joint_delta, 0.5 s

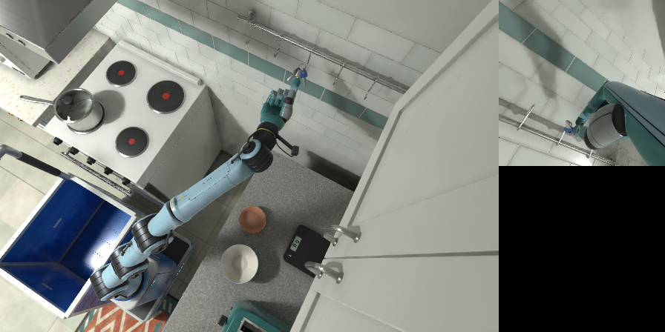R joints -60 43 -12 38 -123 -44 -47, 598 882 1414, -4 85 52, -13 51 -85, 0, tips 18 49 146, 20 63 148, 7 53 75, -12 51 67, -26 50 61. Camera 725 363 2174, -15 27 -95, 87 49 0

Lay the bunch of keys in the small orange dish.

R503424504587447516536500t504518493i503483493m500500500r500500500l500500500
